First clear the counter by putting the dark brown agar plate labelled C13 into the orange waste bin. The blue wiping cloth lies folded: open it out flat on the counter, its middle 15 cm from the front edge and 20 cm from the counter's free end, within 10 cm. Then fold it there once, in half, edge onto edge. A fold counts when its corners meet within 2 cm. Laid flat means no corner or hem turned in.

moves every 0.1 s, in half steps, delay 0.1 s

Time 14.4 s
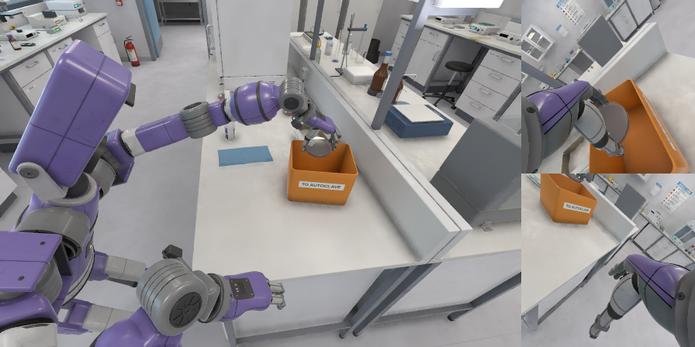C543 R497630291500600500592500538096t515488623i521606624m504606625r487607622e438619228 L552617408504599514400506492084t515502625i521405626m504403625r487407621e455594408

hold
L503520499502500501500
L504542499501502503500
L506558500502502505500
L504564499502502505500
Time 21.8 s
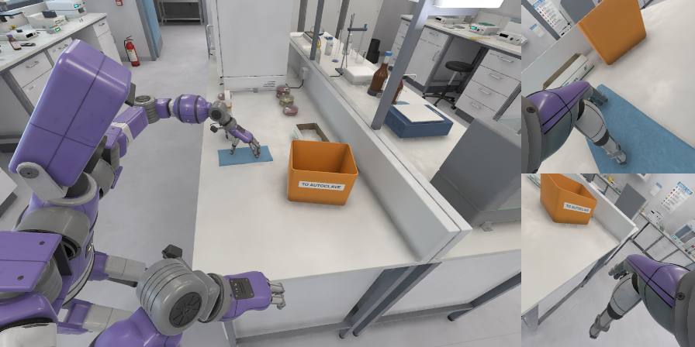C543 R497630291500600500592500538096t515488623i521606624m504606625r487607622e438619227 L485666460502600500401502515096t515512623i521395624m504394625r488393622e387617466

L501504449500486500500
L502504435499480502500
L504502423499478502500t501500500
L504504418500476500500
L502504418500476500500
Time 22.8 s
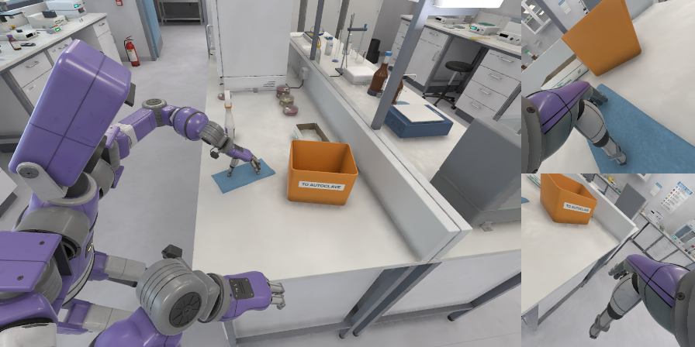C543 R497630291500600500592500538096t515488623i521606624m504606625r487607622e438619227 L486666424502600501402502478096t515513623i521395624m504393625r488393622e402620464

L504502418499476502500
L504504418499476502500
L502504418500476500500t501499500m500502500e586514456
L503504416500476500500e588512449
L503502416499476502500e587514442
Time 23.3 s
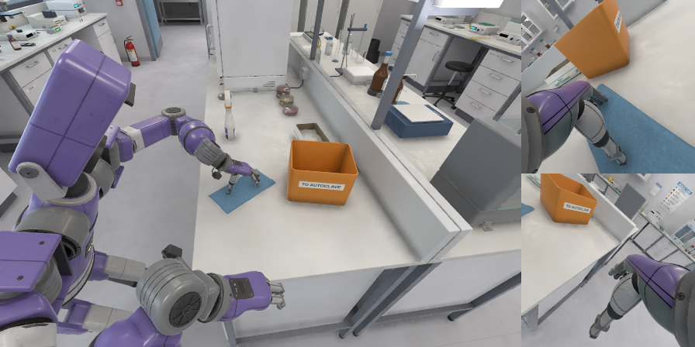C543 R497630291500600500592500538096t515488623i521606624m504606625r487607622e438619227 L487666403502600501410502457096t515512623i521395624m504393625r488393622e424625454

L504504418499478502500e584516432
L503504416499476502500e581510427
L502502418499476502500e578488424
R500500500 L502502422501478503500e569474427
L503502431502480501500e559466430
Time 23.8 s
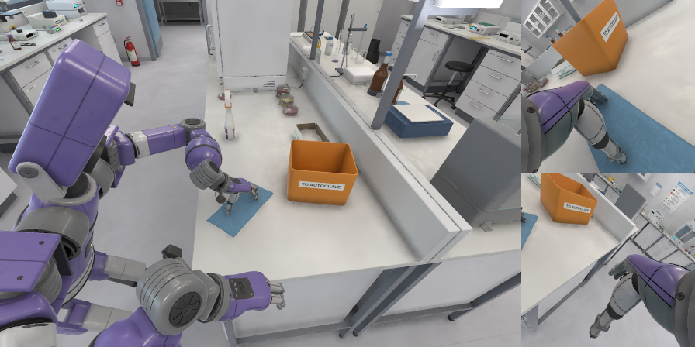C543 R497630291500600500592500538096t515488623i521606624m504606625r487607622e438619227 L487667381501600501421502439096t515512623i521395624m504393625r488393622e444624435

L502502448500486500500e541466445
L501500462499490502500e528470459
L501490479499494502500e516462480
L502478494t500499500e506454496
L500470500t499500500e500458500
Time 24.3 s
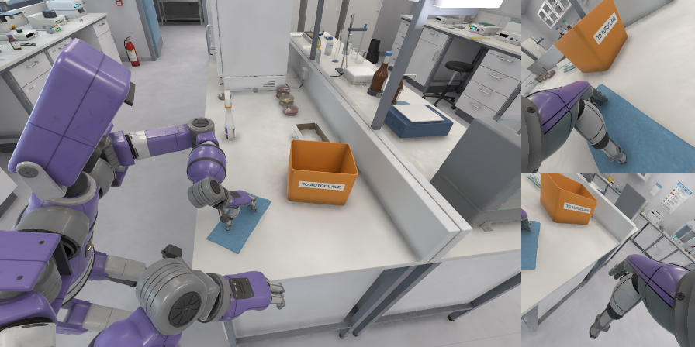C543 R497630291500600500592500538096t515488623i521606624m504606625r487607622e438619228 L488665371501600502428501431096t516512623i521395624m504395626r488393622e451615426

L500468500m500499500e498462499
L500482500t500501500
hold
hold
hold
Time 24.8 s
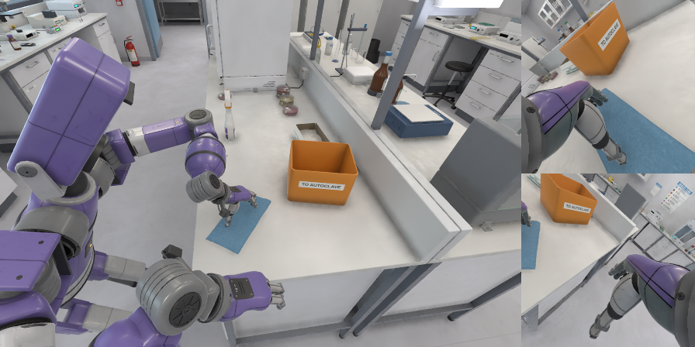C543 R497630291500600500592500538096t515488623i521606624m504606625r487607622e437618227 L488660371501600501428501431096t515512623i521395624m504394626r488393622e451610426

hold
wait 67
R500494500 L500494500e500508500
R500480500501500498500e503494503 L500480500e497518501
R500466500e502482505 L501466503501500498500e496512501
R498456499e502468505 L502456501e494490498
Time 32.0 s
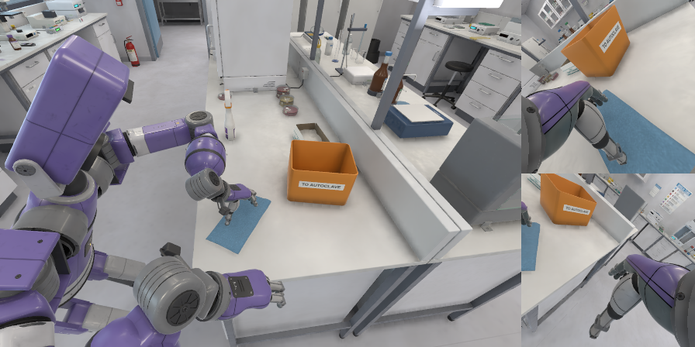C543 R497626291501600501592499538096t515488623i521606624m504606625r487607622e438617228 L488656371501600501428502431096t515512623i521395624m504394626r488393622e450612426

R498446499e506462508 L500448500e494472498
R500446500e506460508 L498446499e492464497
R500448500499500497500e500456506 L500448500e492458497
R500456500e495456502 L500456500501500498500e491460497
R498454499e495456502 L500454500e491462497
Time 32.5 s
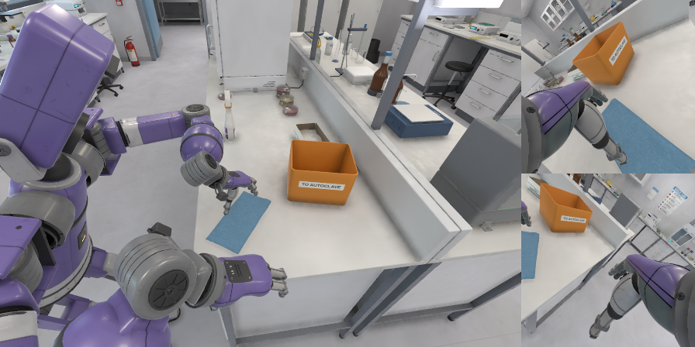C543 R496612291502600500592498538096t515488623i521606624m504606625r487607622e438606230 L488643371502600502428503431096t515512623i521395624m504394626r488393622e448602425

R500452500e495454502 L500452500e488462498
R500454500e493452502 L500452500e487462495
R500452500e490450503 L498452499e485462495
R498452499e489448502 L498452499e483462494
R498450499501500498500e487448502 L500452500e481466493
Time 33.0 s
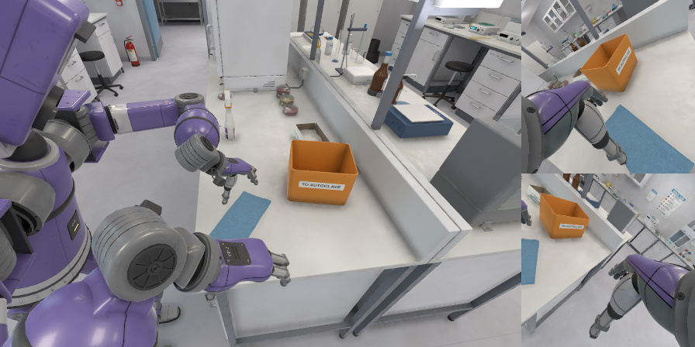C543 R496599291502600500592498538096t515488623i521606624m504606625r487607622e436593231 L488629371503600502428503431096t515512623i521395624m504394626r488393622e445592424

R499458502e484452503 L500460500e479474493
R499460502e485450505 L500460500e476476489
R502464501499500502500e485452505 L500464500e473484486
R503478499e481458506 L500478500e469488485
R504494499499500502500e485472505 L500494500499500502500e474496489
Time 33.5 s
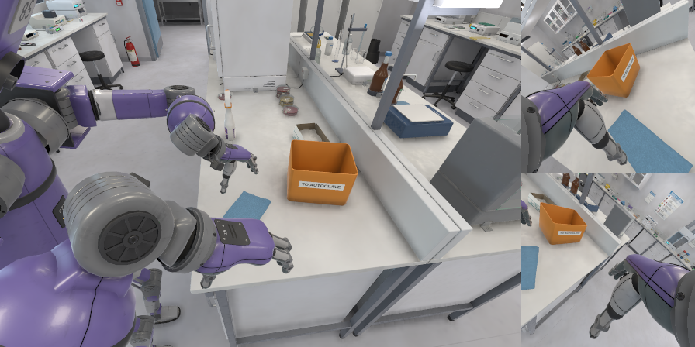C543 R496589291502600500592499539096t515488623i521606624m504606625r487607622e432580232 L488620371502600502428503431096t515512623i521395624m504394626r488393622e438586421

R504506499499500502500 L500506500e487506493
L500510500499500502500
R500498500500500500500
hold
hold
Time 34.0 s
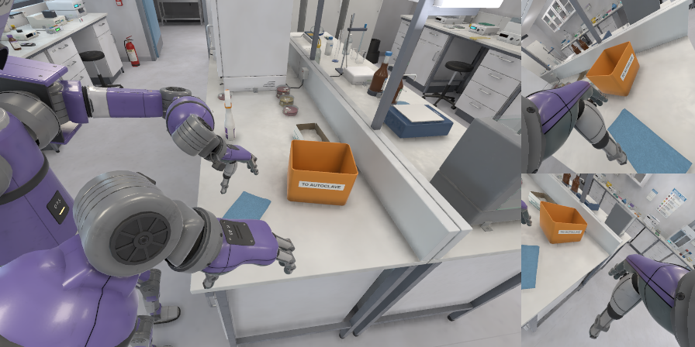C543 R497590291500600500592500539096t515488623i521606624m504606625r487607622e432579232 L488621371501600501428501431096t515512623i521395624m504394626r488393622e436587420

hold
hold
hold
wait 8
Li499500500m500510500r500504500
Li497500499m500533493r499525499
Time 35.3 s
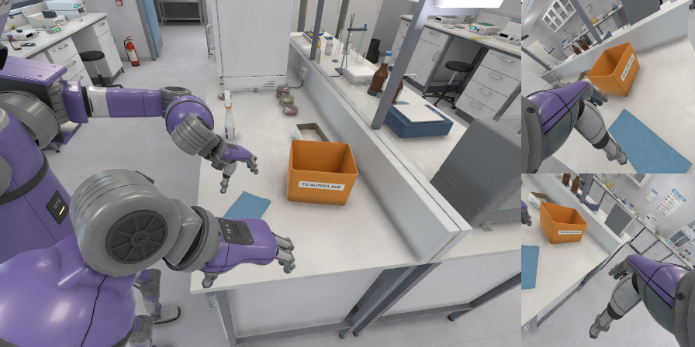C543 R497590291500600500592500539096t515488623i521606624m504606625r487607622e432579232 L488621371501600501428502431096t515512623i521395624m504396626r488394622e436587420

Li495500499m501558467r501558480
Li495500499m502551452r502561455
Li497499500m502528458r503540448
Lr501512463
Lm500501493r501501488
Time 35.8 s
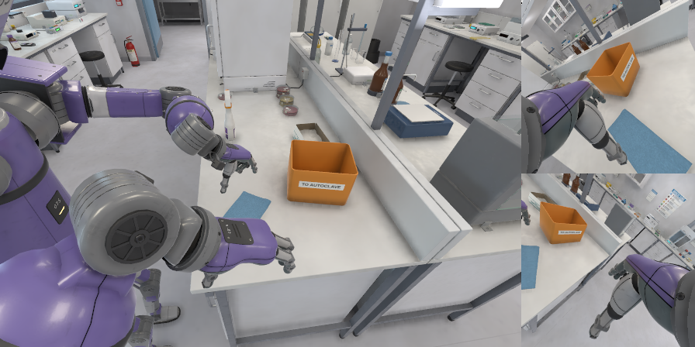C543 R497590291500600500592500539096t515488623i521606624m504606625r487607622e432579232 L488621371501600501428502431073t515512623i516394623m506456577r490460571e436587420

Lr500499495
hold
hold
Ri499500500m500491500r500498500 Lr500500499
Ri497500500m500470494r500475500
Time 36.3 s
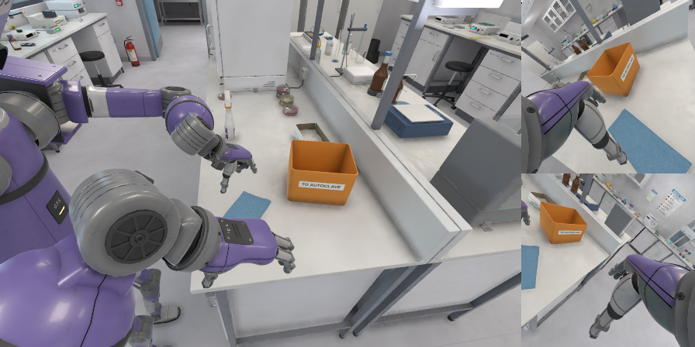C543 R497590291500600500592500539096t515488623i521606624m504605625r487606622e432579232 L488621371501600501428502431072t516512623i516394624m506457575r490459566e436587420

Ri495500500m501447474r501445484
R500500500i495500500m502448453r502440459
Rm502468456r503460446
Rr502487462
Rr501498482
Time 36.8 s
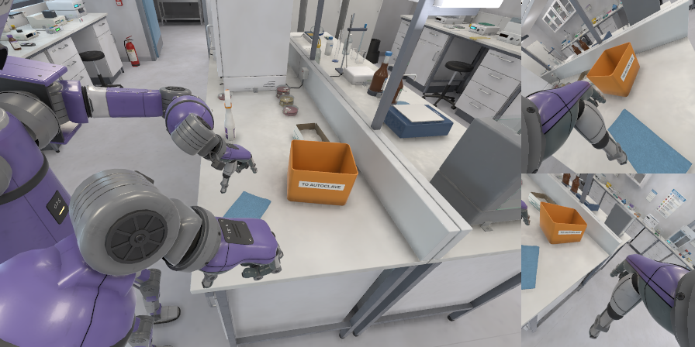C543 R497590291500600500592500539072t515488623i515605624m506544577r490541572e432579232 L488621371501600501428502431072t516512623i516394624m506457575r490460566e436587420

Rr500499495
Rm500500499r500499497
hold
hold
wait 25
R493514514500498500500t500503501i500491502 L496504516496508499500t500491502i500503501e488490528
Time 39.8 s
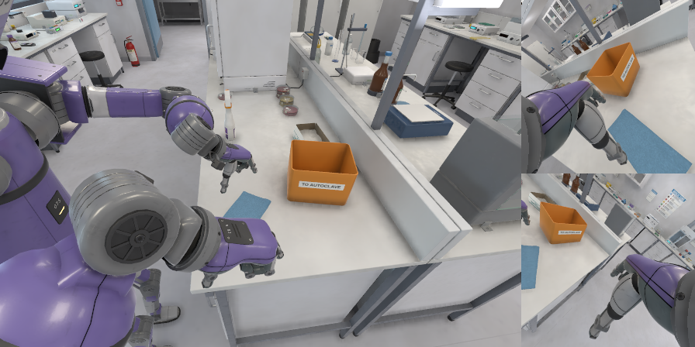C543 R497590291500600500592500539072t515488623i515605624m506544574r490540566e432579232 L488620371501600501428502431072t516512623i516394624m506457575r490460566e436587420

R484532533503496499500t500509502i500486502 L492506535494516498500t499486502i499508502e471482558
R474552554503492497500t500511501i500484501 L487510553490522499500t499483501i499511501e453490577
R467566567501490496500t500511501i500488500 L484512562488526498500t500488500i500512501e438500584
R465576573501490496500t500510500i500489500 L483516564488530498500t500490500i500511500e429506585
R465576574503488497500t500510500i500488500 L485512565489530496500t500489500i500511500
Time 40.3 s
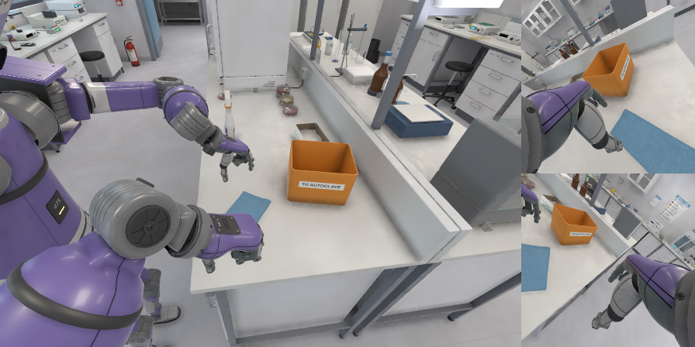C543 R490604305503600501589497545049t515501625i515586625m506544574r490540566e431585233 L485623384503600493415498447046t515493624i515409626m506457575r490460566e424585439

R465574574503488497500t500510500i500488500 L485514565488528498500t500485500i500511500
R465574574504490495500t500510500i500488500 L486512567488530498500t500487500i500511500
R465572573504490495500t500509500i500495500 L485514565489530496500t500490500i500511500
R464572572503490497500t500509500i500495500 L486514563489528496500t500499500i500511500
R462576576503488497500t500509500 L485516565488528498500t500498500i500506500
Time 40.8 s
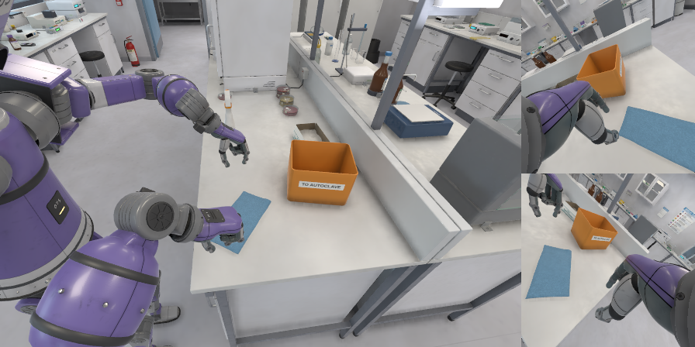C543 R481624325506600504584493553027t515516625i515572626m506544574r490540566e434597240 L481627400502598482404497472021t515477625i515426626m506457575r490460566e402585455

R465574574504488495500t500499500 L488514564486528497500t500501500i500502500
R466574571504490495500t501507499i501490498m500500499r500500499 L487514565486530497500t501493499i501507499m500500499r500500499
R467574569503490497500t500503500i500499500m500500501r500501500 L487514565489530496500t500498500i500503500r500501500
R471566558501494496500t500505499i500497499m500499500r500501500 L485512565489530496500t500495499i500506499r500500499
R474564548501496498500t500511498i500492498m500500498r500500498 L488512564489528496500t499501500i499499500m500500501r500500501
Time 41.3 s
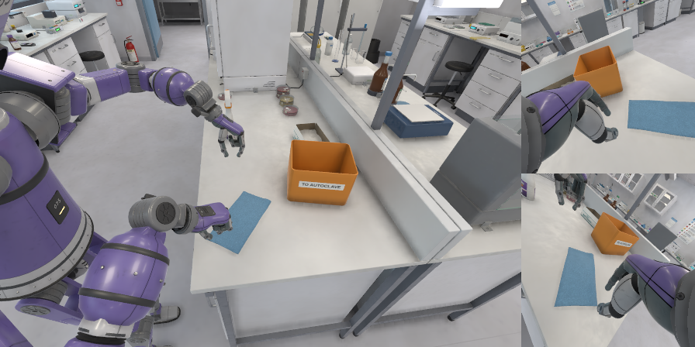C543 R473642343509599507579488560018t516522625i516567625m506543574r490541566e435611251 L478630417498596471400498499015t515475624i516432625m506457574r490460566e386582462

R479560541t499502500i499502500m500501500r500499500 L489512555491524497500t500501500
R480558538m500500501 L491510542492520497500
R482550527 L496506524
R486540516 L497502508498504499500
R491532507t500499500 L499500497
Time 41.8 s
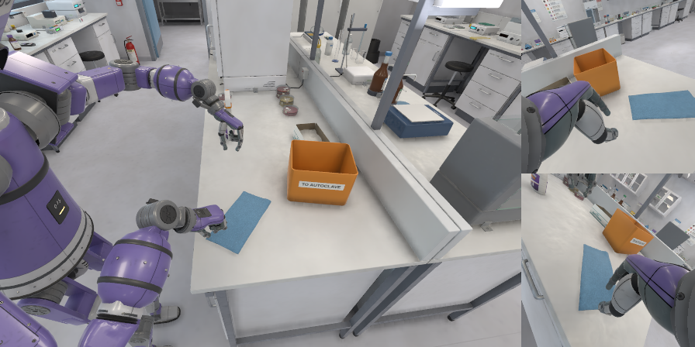C543 R468656351509599507579488561016t515525624i515568625m506543575r490540566e432619258 L476632426496594466401500512016t515475624i515431625m506457575r490460567e382581463

R494526500
R496520494
R496518492 L500500500
R498512495
hold
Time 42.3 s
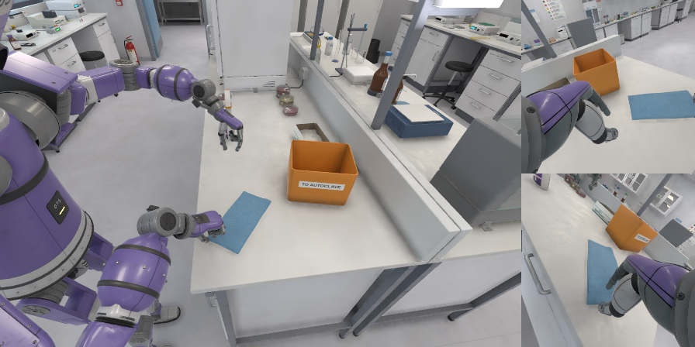C543 R467661350509599508579488561016t515524624i515568625m506543575r490540566e430621257 L476632426496594466401500513016t515475624i515431625m506457575r490460567e382581463

hold
R501510498e501494496
R501520496e536454489
R503520492e540446489
R505512491e515476493
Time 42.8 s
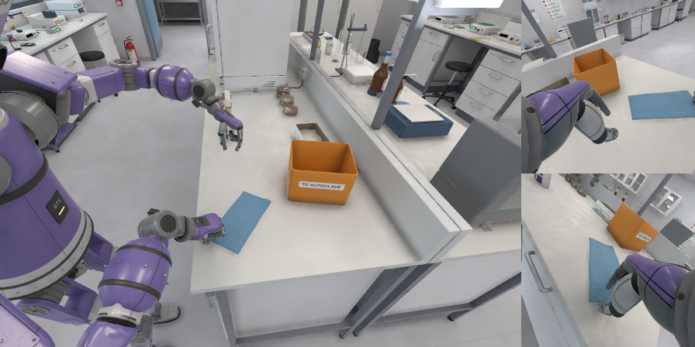C543 R467665350510599507579488561016t515524624i515568625m506543575r490540566e435614256 L476632426496594466401500513016t515475624i515431625m506457575r490460567e382581463

Re496502499
R498502499499500502500
hold
hold
R500494500
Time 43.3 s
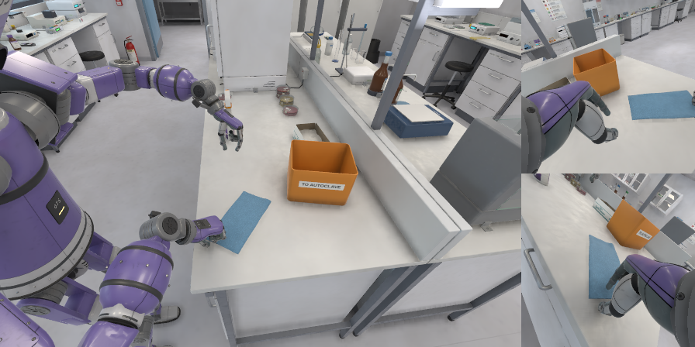C543 R467665349509599507579489561016t515524624i515568625m506543575r490540566e435615255 L476632426496594466401500513016t515475624i515431625m506457575r490460567e382581463

R499490502
R502492505
R504496508
hold
hold
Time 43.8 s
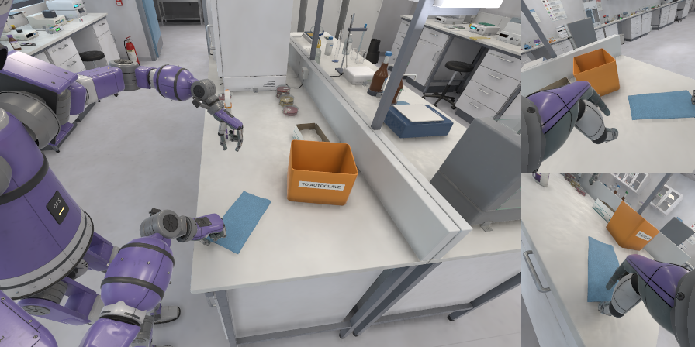C543 R468664350509599507579489561016t515524624i515568625m506543575r490540566e436614256 L476632426496594466401500513016t515475624i515431625m506457575r490460567e382581463

R500500500
hold
R501500503
R502502505
R505506510
R507504515
R508502518
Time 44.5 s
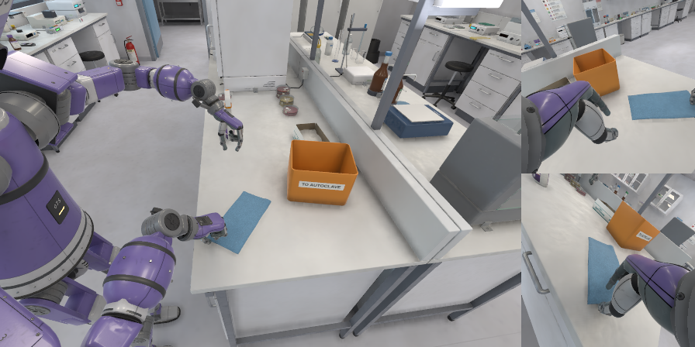C543 R468664352509599507579489561016t515524624i515568625m506543575r490540566e436615258 L476632426496594466401500512016t515475624i515431625m506457575r490460567e382581463

R510500519
R510500519
R510500519
R508500518
R508500518
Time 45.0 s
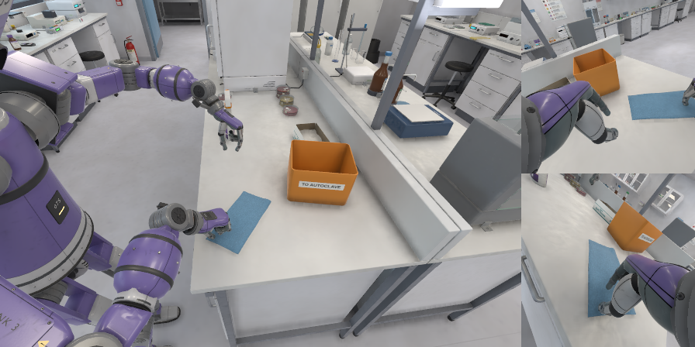C543 R471664357509599507579489561016t515524624i515568625m506543575r490540566e438615263 L476632426496594466401500513016t515475624i515431625m506457575r490460567e382581463

R508500518
R507500511
hold
hold
hold
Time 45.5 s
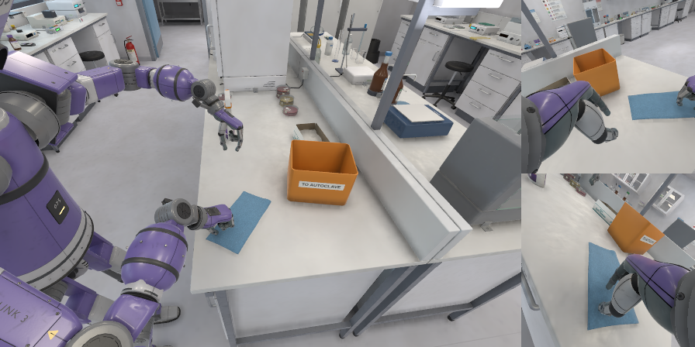C543 R472664360509599507579489561016t515524624i515568625m506543575r490540566e439616266 L476632426496594466401500513016t515475624i515431625m506457575r490460567e382581463

R493500491500494500500
R487498483500486500500
R482496474501478498500
R480496467501474498500
R478496467501474498500
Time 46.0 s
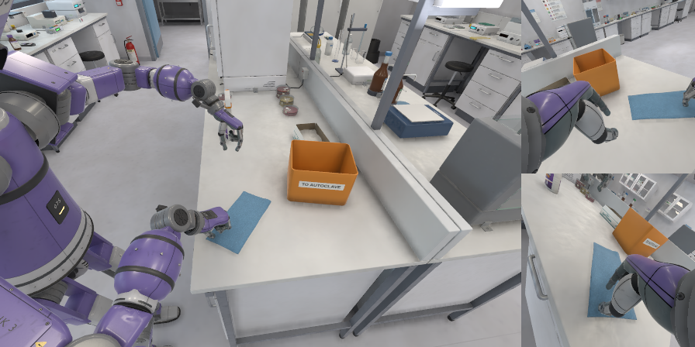C543 R469664355509599509569488571017t515524624i515568625m506543575r490540566e438612258 L476632426496594466401500513016t515475624i515431625m506457575r490460567e382581463

R480498472500476500500
R487506483500484500500
R493512489500492500500
R498514495
R500512500
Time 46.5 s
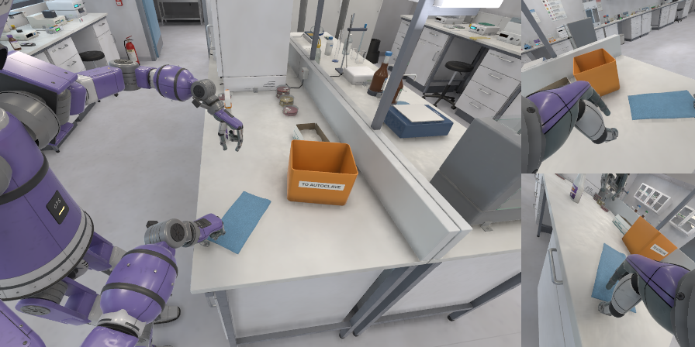C543 R466665350508599510560487579017t515524624i515568625m506543575r490540566e436609252 L476632426496594466401500513016t515475624i515431625m506457575r490460567e382581463

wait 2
R500506500
hold
Rt501501500
R500502500
R501498503t502500500
R502498505
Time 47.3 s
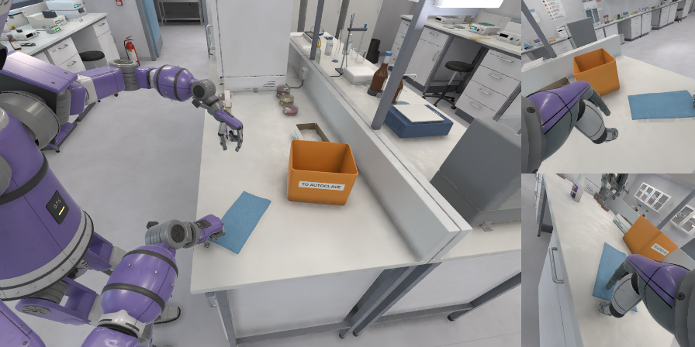C543 R466665350508599509560488579016t515525624i515568625m506543575r490540566e437610252 L476632426496594466401500513016t515475624i515431625m506457575r490460567e382581463

R504498508
R502498505t499500500
Rt499500500
hold
hold
R506500508
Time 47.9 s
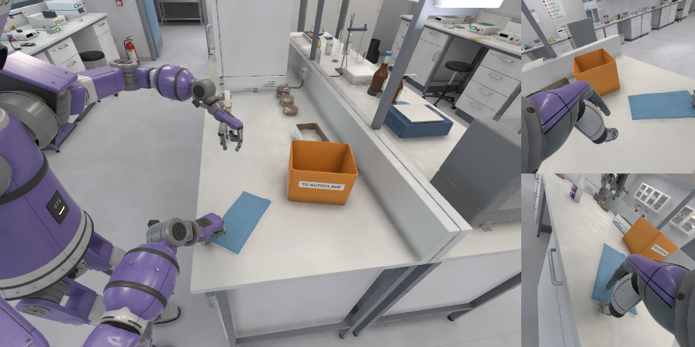C543 R466665351508599510560487579016t515524624i515568625m506543575r490540566e437610253 L476632426496594466401500513016t515475624i515431625m506457575r490460567e382581463

R509500516
R511498523
R511498523
R511500523
R511500523
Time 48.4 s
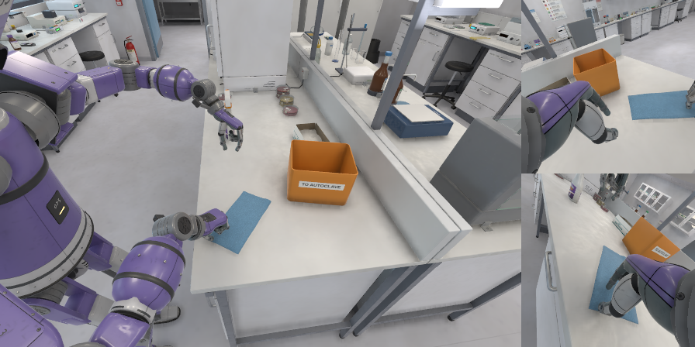C543 R469665357508599510560487579016t515524624i515568625m506543575r490540566e440610258 L476632426496594466401500512016t515475624i515431625m506457575r490460567e382581463

R512500521
R510500520
R506500513
R502500505
hold
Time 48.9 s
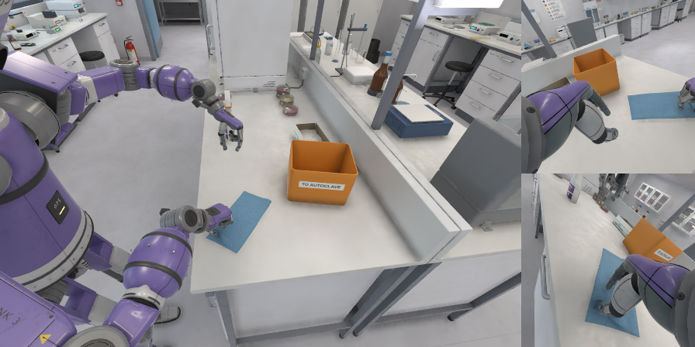C543 R471665361508599510560487579016t515524624i515568625m506543575r490540566e441611262 L476632426496594466401500513016t515475624i515431625m506457575r490460567e382581463

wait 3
Rt500502500i500499500
Rt500504500i500496500
Rt500504500
Rt500504500i500496500
Rt500504500i500496500
Rt500504500i500496500
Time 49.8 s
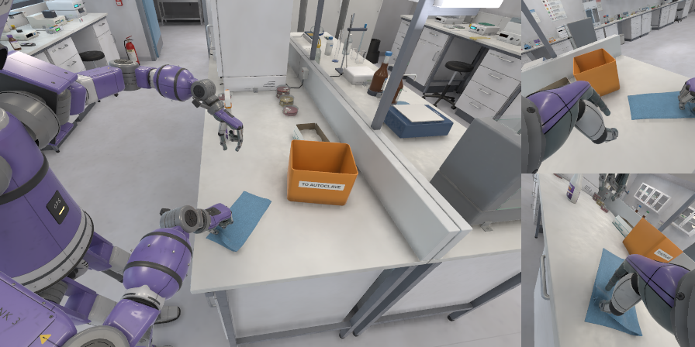C543 R471665361508599510560487579009t515529624i515564625m506543575r490540566e441611262 L476632426496594466401500513016t515475624i515431625m506457575r490460567e382581463

Rt500504500i501496500
Rt500504500i501496500
Rt500504500i501496500
Rt500504500i500496500
Rt500504500i500496500
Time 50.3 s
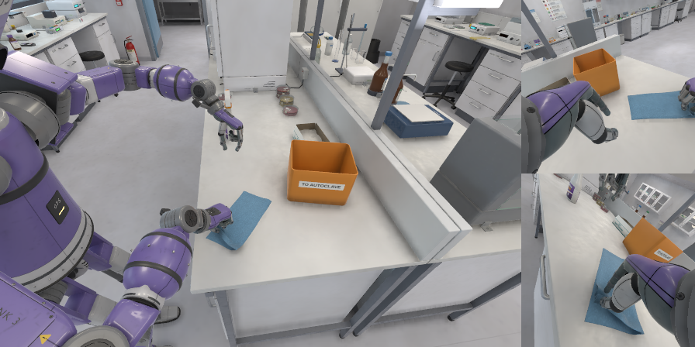C543 R471665361508599510560487579001t515535624i516558625m506543575r490540566e441611262 L476632426496594466401500513016t515475624i515431625m506457575r490460567e382581463

Rt500504500i500496500
Rt499504500i500496500
Rt500504500i501495500
Rt500504500i501495500
Rt500505500i501495499
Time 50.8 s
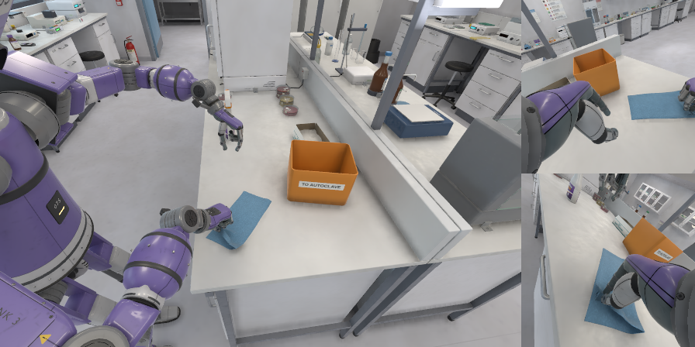C543 R471665361508599510560487579000t515540625i517553626m506543575r490540566e441611262 L476632426496594466401500513016t515475624i515431625m506457575r490460567e382581463

Rt500506500i501494498
Rt500506500
hold
Rt501510496i501492497m500500499
Rt502516495i502488496m500500497r500500498
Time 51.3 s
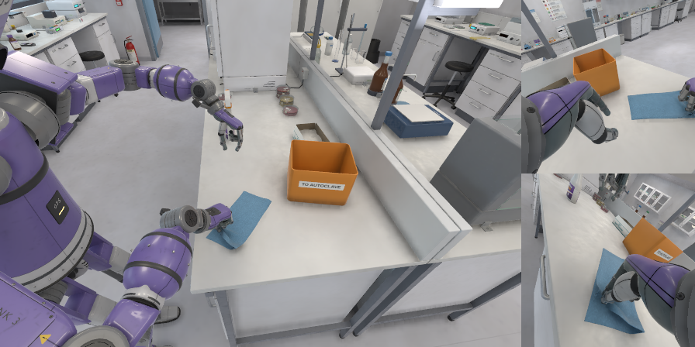C543 R471665361508599510560487579000t514540626i517549625m506543575r490540566e441611262 L476632426496594466401500513016t515475624i515431625m506457575r490460567e382581463

Rt502518494i502486495r500500497
R500498500m500500497
R500490500m500500497r500500497
R501480498m500500497r500500497
R505470491m500500497
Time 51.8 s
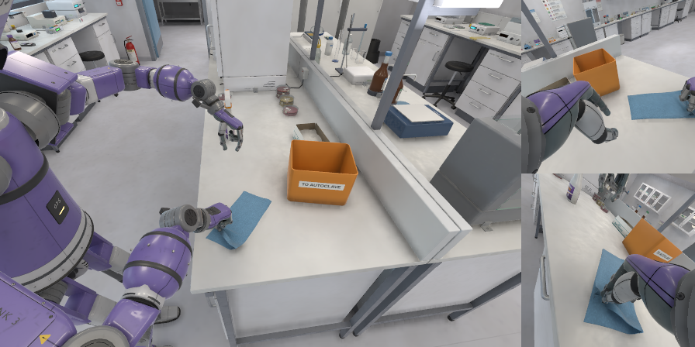C543 R471663361508599510560487579000t513541626i520547624m506543570r490540561e442610262 L476632426496594466401500513016t515475624i515431625m506457575r490460567e382581463

R509464486m500500497r500500497
R512464485m500500497r500501497
R512468485m500500497
R506484489t502503499i496503501m500501498r500501499
Rm500501502r500501502
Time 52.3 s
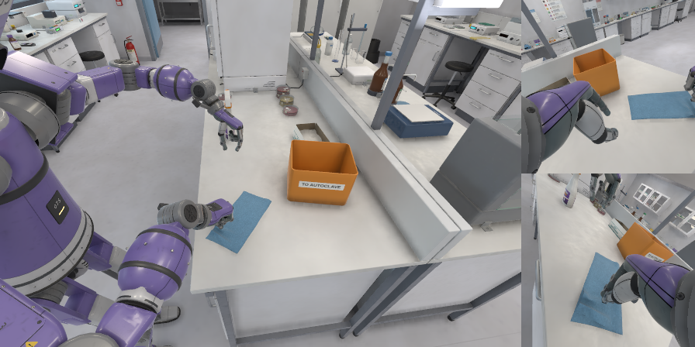C543 R473655357508599510560487579000t513540626i520548625m506544565r490541558e443605259 L476632426496594466401500512016t515475624i515431625m506457575r490460567e382581463

R500500500m500500505r500500505
Rt502505498i500498499m500500506r500500506
Rt502505498i501496499r500499504
Rt502506498m500500502
Rt502507498i500494498m500499500r500500499
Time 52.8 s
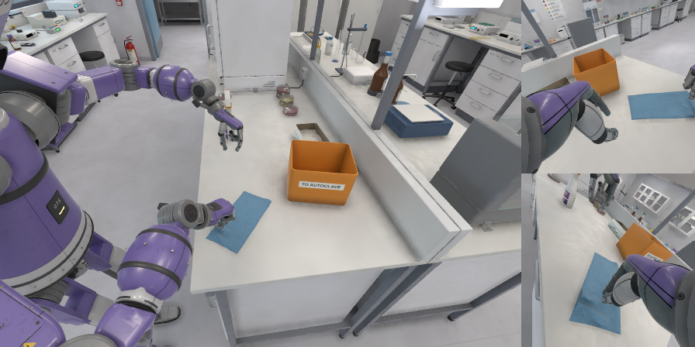C543 R473655357508599510560487579000t513541625i517552626m506544571r490540564e443605258 L476632426496594466401500513016t515475624i515431625m506457575r490460567e382581463

Rt502506498i500495498m500500499
hold
Ri501496499
Rm500500499r500500499
R496506501499500502500t502500499i500501500r499500500
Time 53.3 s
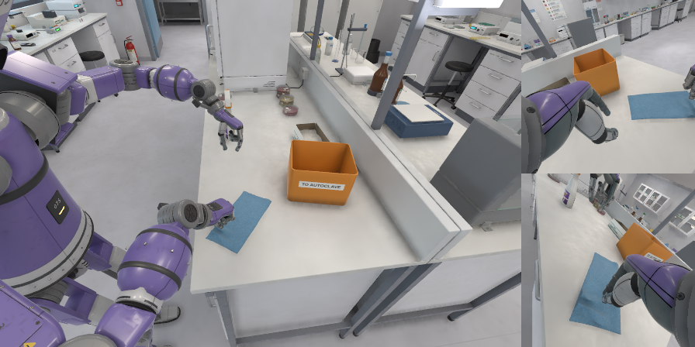C543 R473655357508599510560487579000t513541625i517551626m506544570r490541562e443605259 L476632426496594466401500513016t515475624i515431625m506457575r490460567e382581463

R490512499497500503500t501486500i498518502m500500502r500500502
R485516495494500504500t502479500i498525501m500500504r500500504
R484516496t501475500i498527500m500500504
R484516496497500503500i499519498
R487516495494500504500t500491499i500509498
